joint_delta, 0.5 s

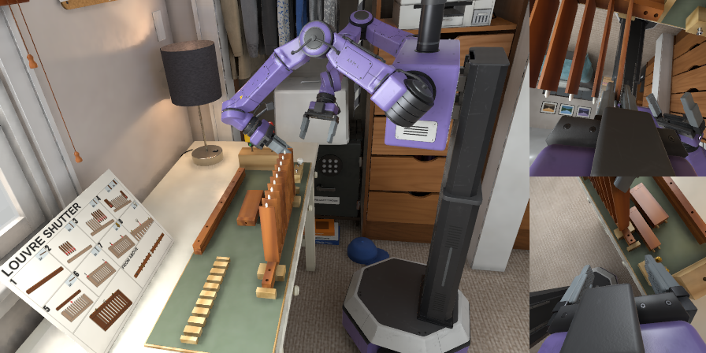R joints 114 28 61 124 -82 -29 20, 371 78 201, 7 64 -77, 99 -12 -1, 94. L joints 127 -9 -14 83 61 -121 39, 420 235 215, -75 -17 -64, 22 -97 0, 16. Torso joints 764. Base. Camera 5 1208 746, 40 -77 -50, -91 -41 -9

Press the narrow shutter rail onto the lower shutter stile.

L512526513447526415577501 B500500500
